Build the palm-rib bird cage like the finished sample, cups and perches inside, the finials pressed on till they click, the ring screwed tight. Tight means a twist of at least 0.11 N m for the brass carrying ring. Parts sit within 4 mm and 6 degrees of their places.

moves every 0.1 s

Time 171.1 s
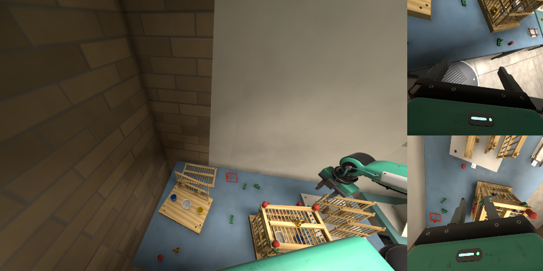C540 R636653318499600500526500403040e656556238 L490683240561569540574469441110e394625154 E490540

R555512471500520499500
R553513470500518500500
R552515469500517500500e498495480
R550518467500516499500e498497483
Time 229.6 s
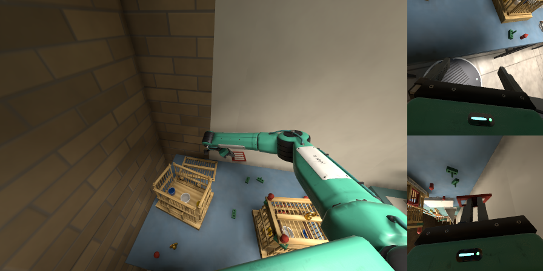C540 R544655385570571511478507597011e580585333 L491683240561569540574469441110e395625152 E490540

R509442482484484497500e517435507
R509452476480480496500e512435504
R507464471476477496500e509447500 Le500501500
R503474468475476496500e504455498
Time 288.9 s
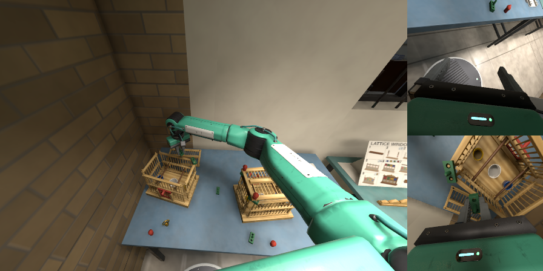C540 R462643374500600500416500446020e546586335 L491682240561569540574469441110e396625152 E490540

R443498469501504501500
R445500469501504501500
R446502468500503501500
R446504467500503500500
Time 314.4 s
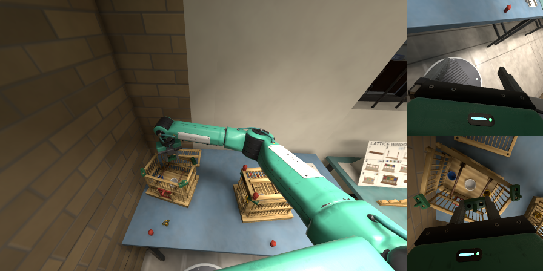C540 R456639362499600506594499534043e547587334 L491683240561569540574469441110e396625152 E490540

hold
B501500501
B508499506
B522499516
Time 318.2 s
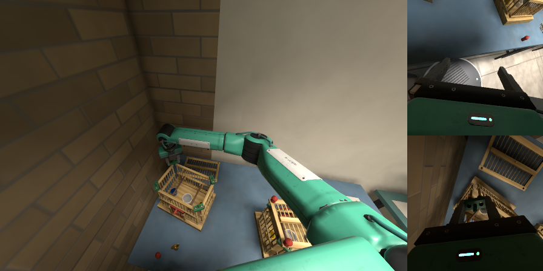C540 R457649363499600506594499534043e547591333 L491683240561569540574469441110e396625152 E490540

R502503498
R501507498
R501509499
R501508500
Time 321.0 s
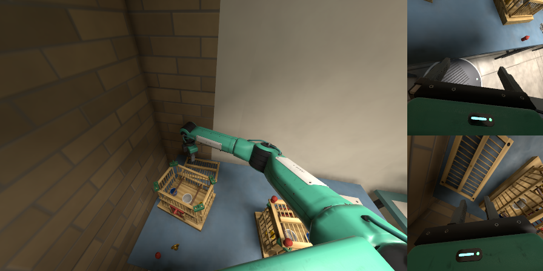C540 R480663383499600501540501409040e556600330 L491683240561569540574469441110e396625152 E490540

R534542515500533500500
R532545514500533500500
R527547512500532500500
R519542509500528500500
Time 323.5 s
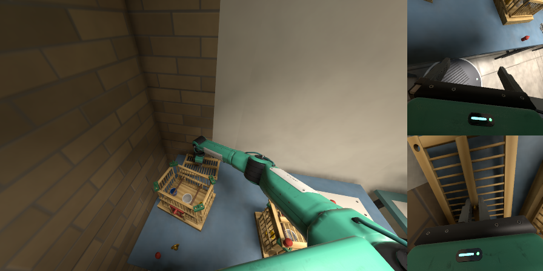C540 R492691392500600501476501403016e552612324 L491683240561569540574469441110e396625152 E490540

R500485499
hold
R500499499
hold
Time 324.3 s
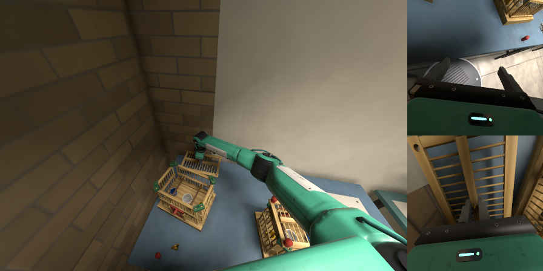C540 R494681390500600501475501403016e559610325 L491683240561569540574469441110e396625152 E490540

R516450484499502500500
R518444481500503500500
R517445477499503500500
R514446474499503500500
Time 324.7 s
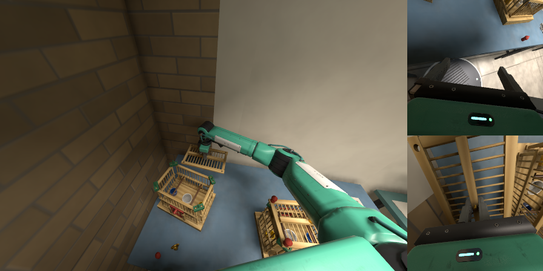C540 R501657381500600501472501404016e576605326 L491683240561569540574469441110e396625152 E490540

R510447471499503500500
R501452465499503500500
R491457460499503500500
R479466455499503500500e497488506
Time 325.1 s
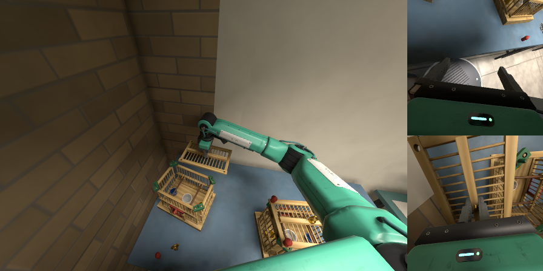C540 R500637366499600501467501406016e584600326 L491683240561569540574469441110e395625152 E490540

R468476453e488482511
R462487452499501500500e479485511
R459496452e472495508
R459503453499502500500e470494508
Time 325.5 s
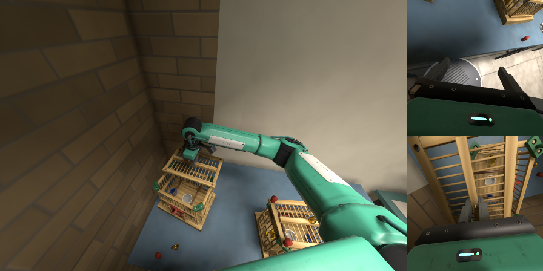C540 R484633346500600501465501406016e576595330 L491683240561569540574469441110e396625152 E490540

R463508457499504500500e470498506
R473510468499507501500
R483511479500508501500
R493507490500505501500
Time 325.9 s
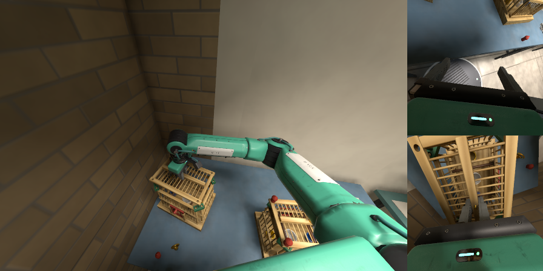C540 R474638334500600500456500410016e566596332 L491682240561569540574469441110e396625152 E490540

R499502497
hold
hold
R503500499500500499500
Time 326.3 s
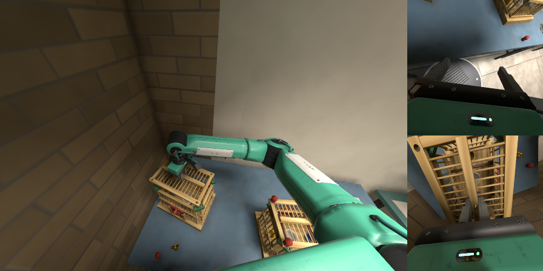C540 R473638334500600500456500410016e566596331 L491682240561569540574469441110e396625152 E490540

R506501499500500498500
R505504500
R502508500
R501510499
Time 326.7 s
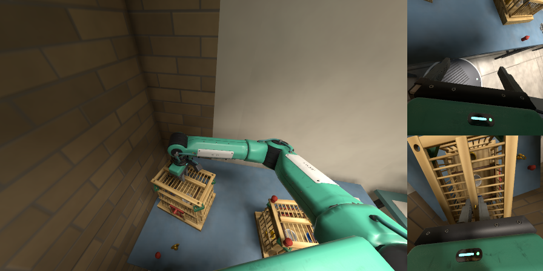C540 R475641334501600500456500410016e566597331 L491682240561569540574469441110e396625152 E490540

R501509499
R501505499
hold
hold
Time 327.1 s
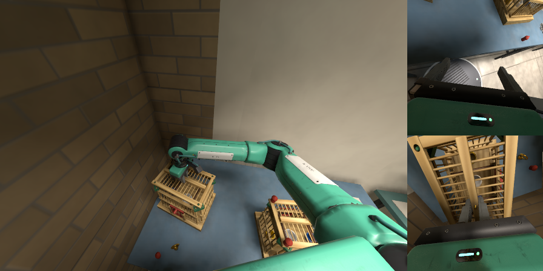C540 R475643334501600500456500410016e567598331 L491682240561569540574469441110e396625152 E490540

R500503499
R500507499
R501507499
R501506499500499499521
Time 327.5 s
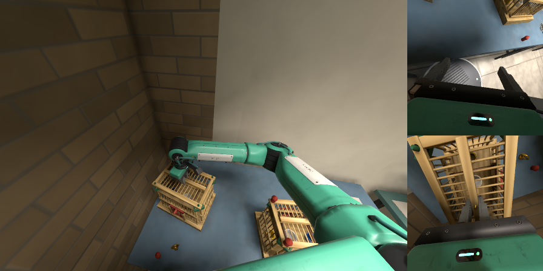C540 R475646334501600500456500410016e567599330 L491682240561569540574469441110e396625152 E490540

hold
R500500499500500500500
hold
R501498499
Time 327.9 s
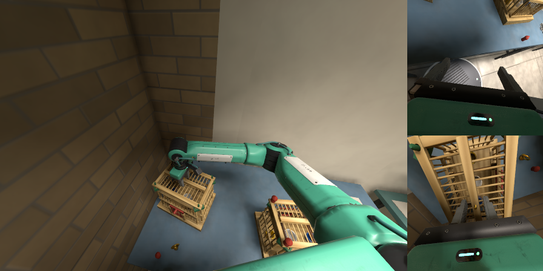C540 R475646334502600500456501410037e566600330 L491682240561569540574469441110e396625152 E490540

R501486499
R502475499
R507476499
R517484499
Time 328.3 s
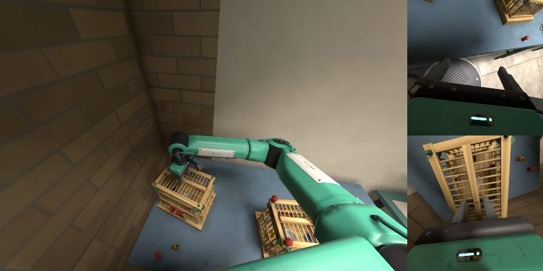C540 R477638334502600500457501410037e567596331 L491682240561569540574469441110e396625152 E490540

R534491500
R550495500500499501500
R560499500
R564500500
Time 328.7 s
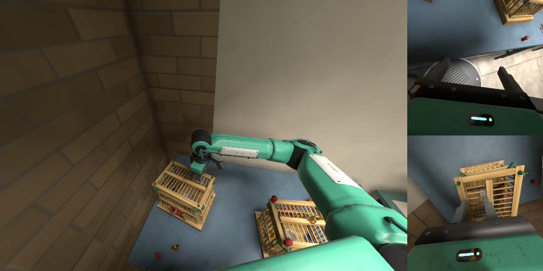C540 R499637334501600500457501410037e587594328 L491682240561569540574469441110e396625152 E490540

R564501500
R563503501
R563504502
R564505502500499499508
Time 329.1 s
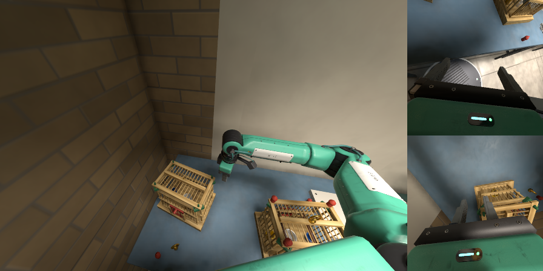C540 R527638335501600500457500410037e613591315 L491682240561569540574469441110e396625152 E490540

R563507503
R562509504
R562512504
R562514505500499500500
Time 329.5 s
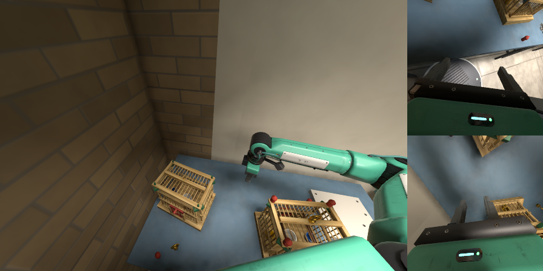C540 R554643337501600500458500409045e634584297 L491682240561569540574469441110e395625152 E490540

R560516506
R560518506500499499500
R558520505
R557522504
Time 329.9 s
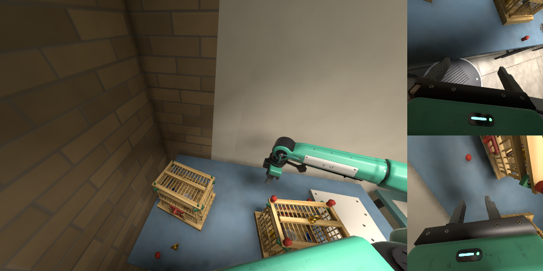C540 R580652339501600500459500409045e646577280 L491682240561569540574469441110e395625152 E490540

R557524502501499500500
R557526499
R557527496500499499500
R556526495
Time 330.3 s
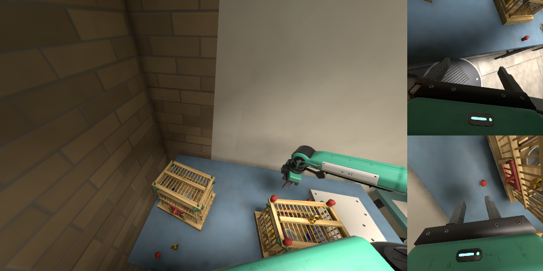C540 R605664339501600500461500408045e651572269 L491682240561569540574469441110e395625152 E490540

R555526493
R554527490501499500500
R555527488
R555526487
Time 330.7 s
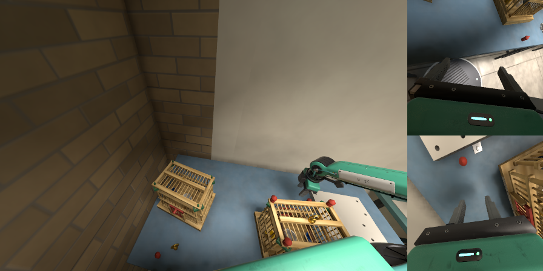C540 R630677335500600500461500408045e653568263 L491682240561569540574469441110e395625152 E490540

R553526486500500500500
R549526486
R538522488
R525516491500499499500
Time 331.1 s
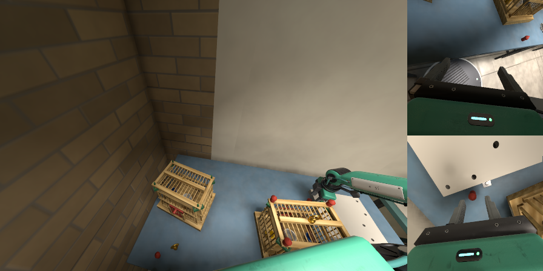C540 R648688329500600500461500408045e653568262 L490682240561569540574469441110e395625152 E490540

R512508496
R502502498500500500500
R499499499
hold
hold
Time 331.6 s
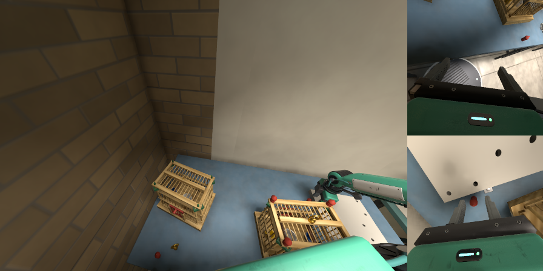C540 R650690329500600500462500408045e653569262 L490682240561569540574469441110e395625152 E490540

hold
R498498500
R497498500
R498499499
hold
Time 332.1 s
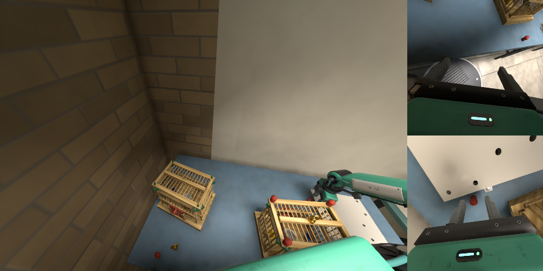C540 R650690329500600500462500408045e653569262 L491682240561569540574469441110e395625152 E490540

hold
hold
R494502506
R490506511
R493512508e495510513
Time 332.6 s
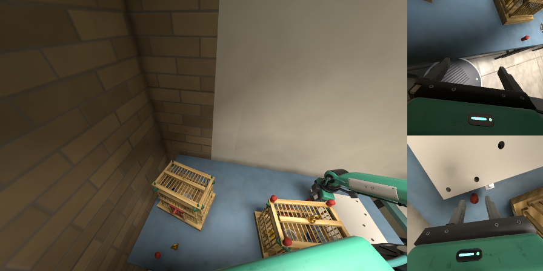C540 R648691332500600500462500408045e652572264 L490682240561569540574469441110e395625152 E490540

R497517502e495510512
R499518500e496512508
R499517499
R500508499
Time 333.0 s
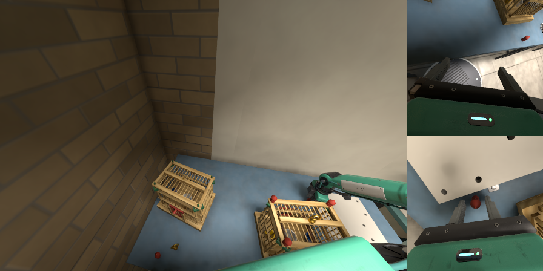C540 R647699332500600500462500408045e650577268 L490682240561569540574469441110e395625152 E490540

R499502499
hold
R499498499500500500460
R500498499500500500460
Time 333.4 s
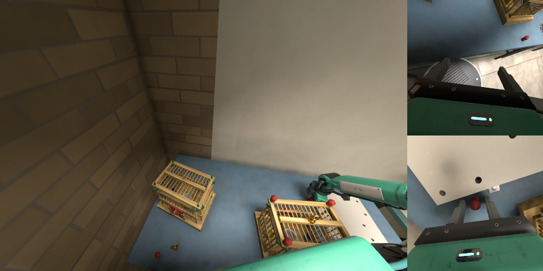C540 R647700332500600500462500408039e650577269 L491682240561569540574469441110e395625152 E490540

R500499499500500499462
hold
R499497499
R499487499
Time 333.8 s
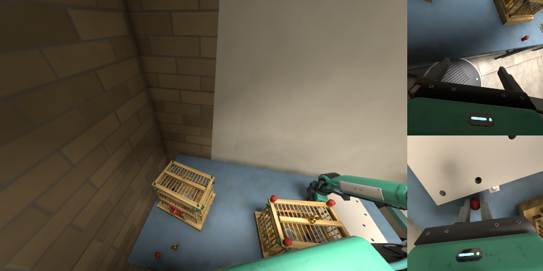C540 R647700332500600500462500408021e650577268 L491682240561569540574469441110e395625152 E490540

R499477500
R499473499
R499475499
R499485500
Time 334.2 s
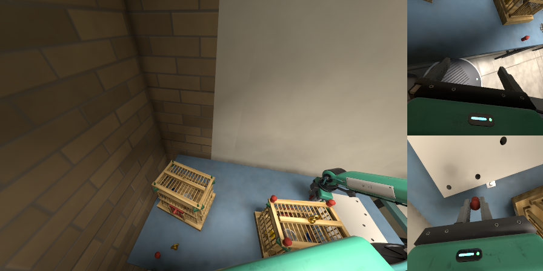C540 R647690332501600500462500408021e652571265 L491682240561569540574469441110e395625152 E490540

R499495500
hold
hold
R489490501501501500500
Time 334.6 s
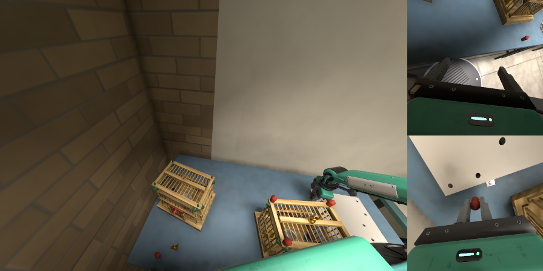C540 R647689332500600500462500408021e652570264 L490682240561569540574469441110e395625152 E490540

R476480503
R462473504500501501500
R451470506
R445469507500501500500
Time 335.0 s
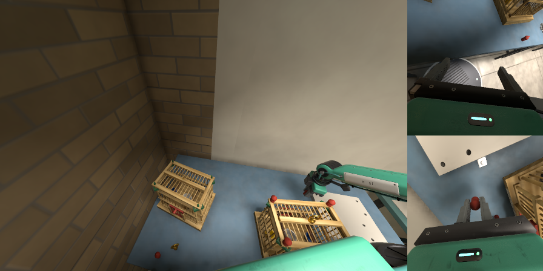C540 R632678335500600500461500408021e653567263 L490682240561569540574469441110e395625152 E490540

R444471506500501500500
R443472506500501501500
R442474505
R441475504500501500500
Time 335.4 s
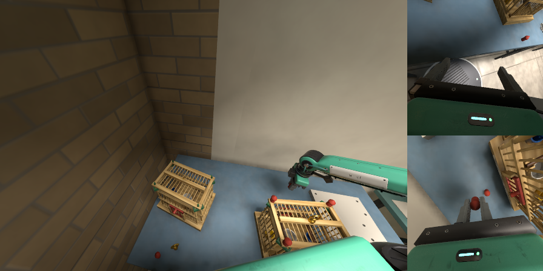C540 R608666338500600501459501409021e652570267 L491682240561569540574469441110e395625152 E490540

R441477503
R440478503500501500500e488514527
R439479502500501501500e485515530
R439481501e482515533
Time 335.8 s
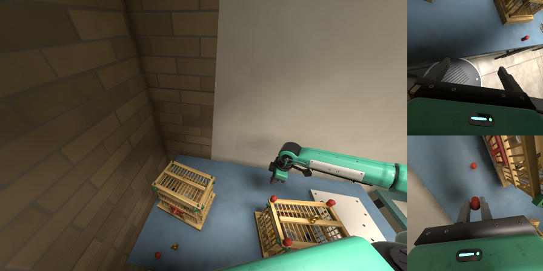C540 R582656339500600501458501409021e647576278 L491683240561569540574469441110e395625152 E490540

R439482499499501500500e478518536
R439482499
R439482498500501500500
R438483498
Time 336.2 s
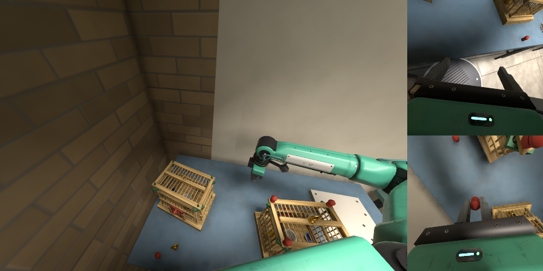C540 R556649339501600500457500410021e636585294 L491683240561569540574469441110e395625152 E490540

R438483497500500501500
R438484497
R438485497e453510539
R439485497500501500500
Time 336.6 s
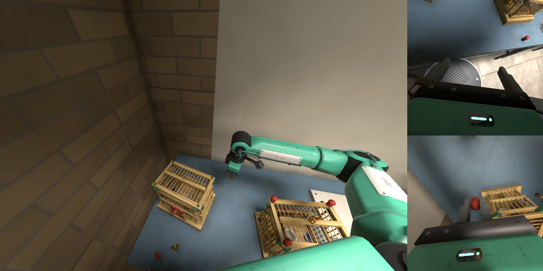C540 R529642339500600500457500410021e618591312 L491683240561569540574469441110e395625152 E490540

R442486497
R454491497
R468495497
R484498498
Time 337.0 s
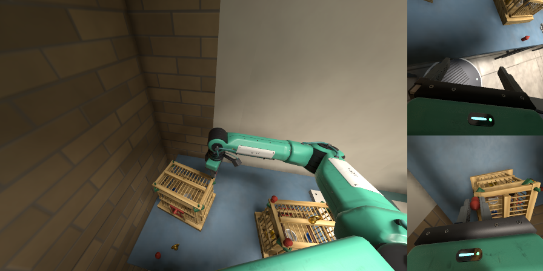C540 R509638338501600500456500410021e600594322 L491683240561569540574469441110e396625152 E490540

hold
hold
hold
hold
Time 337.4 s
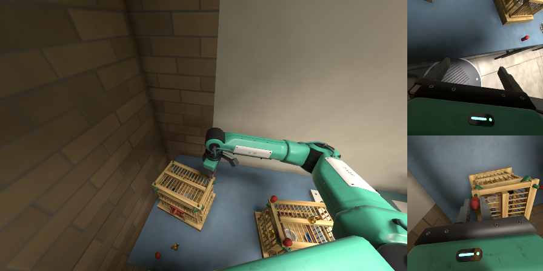C540 R508638338500600500456500410021e599594323 L491683240561569540574469441110e396625152 E490540

hold
R501500498
hold
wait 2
R500500499
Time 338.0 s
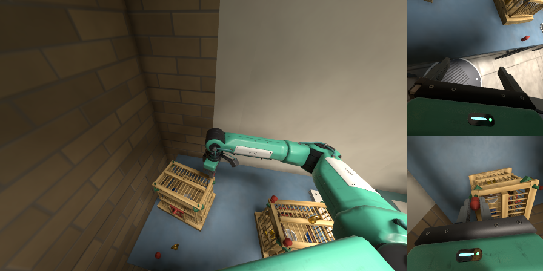C540 R508639338500600500456500410021e599594323 L491683240561569540574469441110e396625152 E490540

R500501499
R500504499
R500506498
R500507498
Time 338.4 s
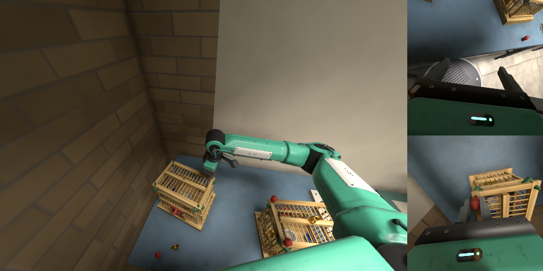C540 R508640338500600500456500410021e599595322 L491683240561569540574469441110e396625152 E490540

R500506499
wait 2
R500499499
hold
R500500499
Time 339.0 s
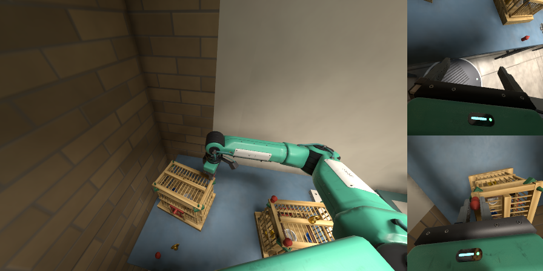C540 R508642338500600500456500410021e599596322 L491683240561569540574469441110e396625152 E490540

R500503499
R500506499
R500507499
R500507499
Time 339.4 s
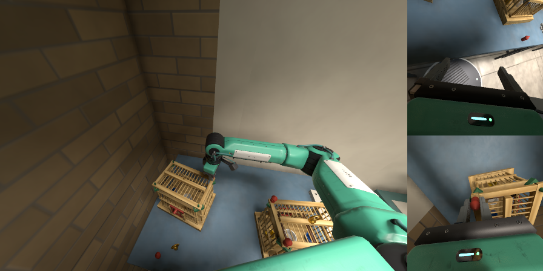C540 R508644338500600500456500410021e599596322 L491683240561569540574469441110e396625152 E490540

R500507499
R501506499
R501500499
R501495499
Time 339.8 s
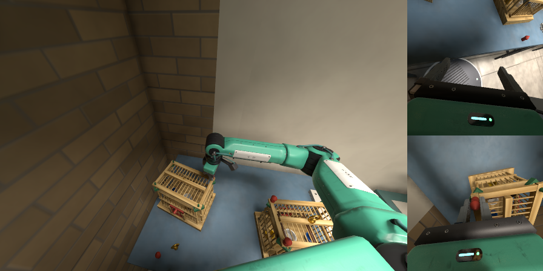C540 R508644338500600500456500410021e599596322 L491683240561569540574469441110e396625152 E490540

R500494499
R500495498
hold
hold
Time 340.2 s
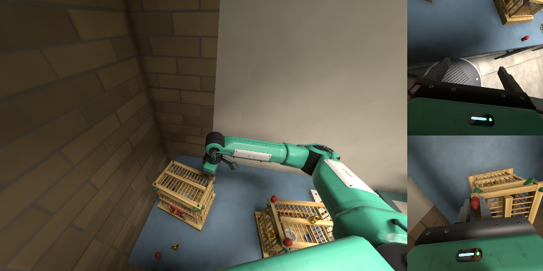C540 R508643338500600500456500410021e599596322 L491683240561569540574469441110e396625152 E490540

R500502499
R500505499500500500519
hold
hold
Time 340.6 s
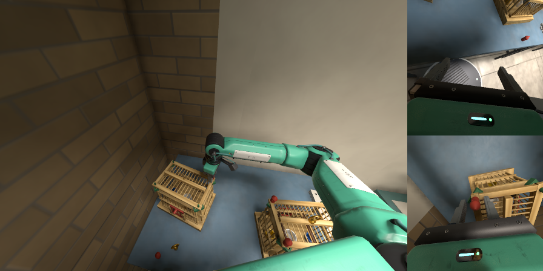C540 R508644338500600500456500410040e599596322 L491683240561569540574469441110e396625152 E490540

R500500499
R500497499
R500485499
R502474499
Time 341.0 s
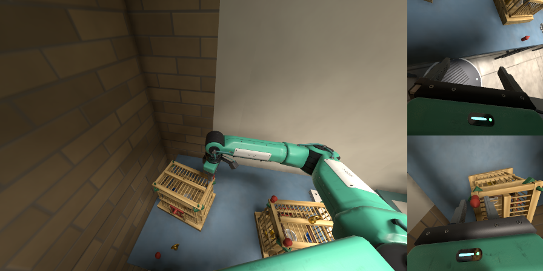C540 R508640338500600500456500410040e599595322 L491683240561569540574469441110e396625152 E490540

R511474500500503500500
R523482500499506499500
R541493499497507498500
R556505498496507496504
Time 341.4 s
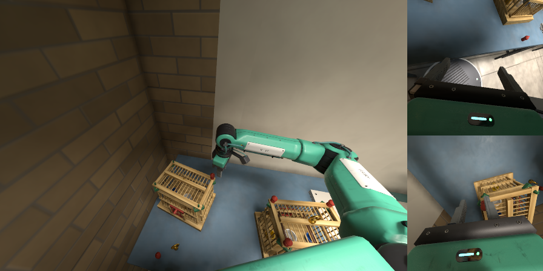C540 R522635338502600497449499414040e608591319 L491683240561569540574469441110e396625152 E490540

R561517496495506495500
R559525494495506495500
R556530494495505495500
R555534494495505495500
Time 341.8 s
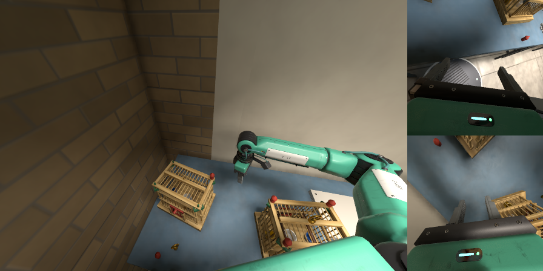C540 R547646336509599489441496419044e625589306 L491683240561569540574469441110e395625152 E490540

R554536495496505495500
R553536497496504495500
R552535498496504495500
R553536500496505495500
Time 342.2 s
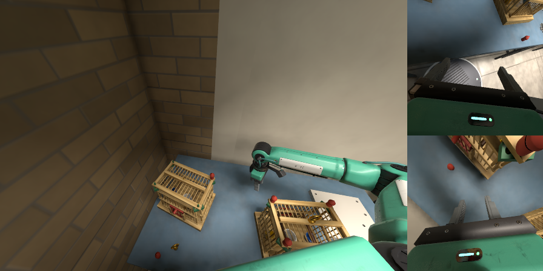C540 R570663335514597481435495424044e635589294 L491683240561569540574469441110e395625152 E490540

R553537501497506495500e512495485
R552537501497507494500
R548539499496508493500
R543540497496509492500
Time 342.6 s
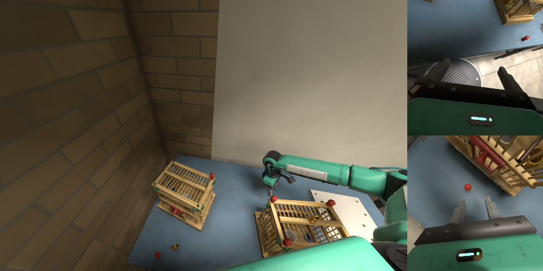C540 R592680335520594473427496432044e638589289 L491683240561569540574469441110e395625152 E490540

R531535495497508492500
R518526493498507494500
R507513494499504496500
hold
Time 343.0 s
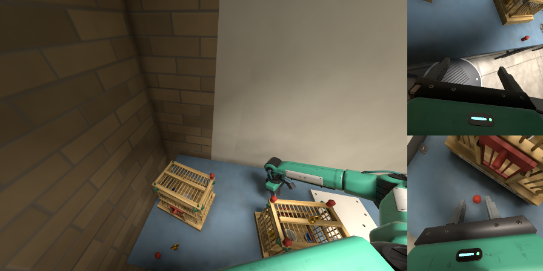C540 R599690333525591468421500439044e637593289 L491683240561569540574469441110e395625152 E490540

R499499499
hold
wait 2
R499498499
hold
